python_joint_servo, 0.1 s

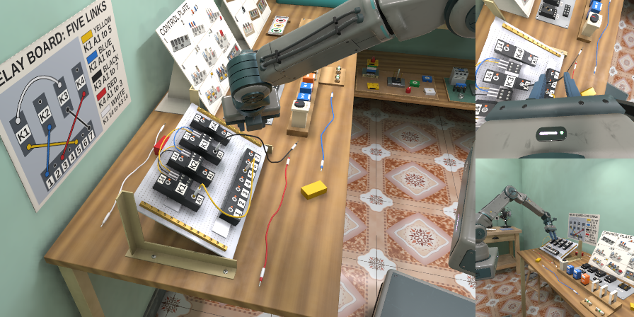R joints -44 44 -27 86 -20 56 90, 629 146 179, 22 -53 -82, -83 -54 12, 36. Torso joints 528. Base. Camera 298 831 708, 36 -68 -64, -88 -47 -1
arm.servo_j([-0.775, 0.765, -0.474, 1.494, -0.346, 0.980, 1.575])
arm.gripper.move(0.036)
torso.move(0.528)
base.move(0.000, 0.000, 0.000)

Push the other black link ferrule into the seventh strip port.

arm.servo_j([-0.726, 0.749, -0.416, 1.532, -0.412, 0.978, 1.323])
